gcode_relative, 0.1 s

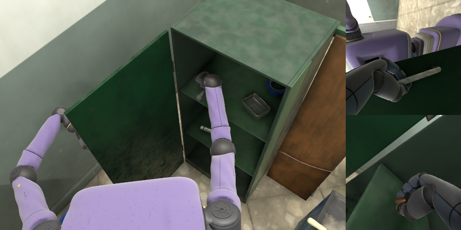R 774 -308 892, 20 -24 -95, 90 43 8, 8, tips 16 29 104, 26 53 106, 7 53 106. L 519 178 914, 3 -83 -56, 100 3 0, 0, tips 17 -38 103, 26 -41 104, 7 -41 104. Camera -119 -165 2031, 55 2 -84, -9 -99 -8

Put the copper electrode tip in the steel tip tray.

T1 G91 G1 X-11.9 Y-20.2 Z4.5 A-1.2 B0.5 C-2.3 S0.0
